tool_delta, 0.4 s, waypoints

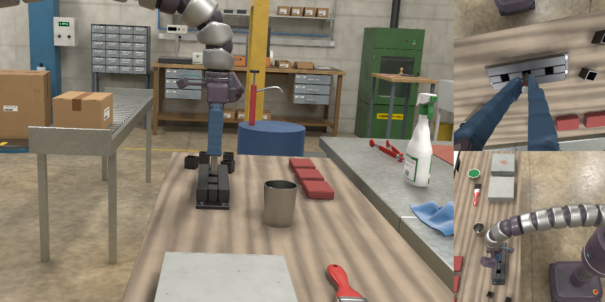R -19 309 1349, -1 100 0, -2 0 100, 16. Camera 1314, 1 22 98, 100 -4 0

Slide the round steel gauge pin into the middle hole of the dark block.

R500500526500500500484
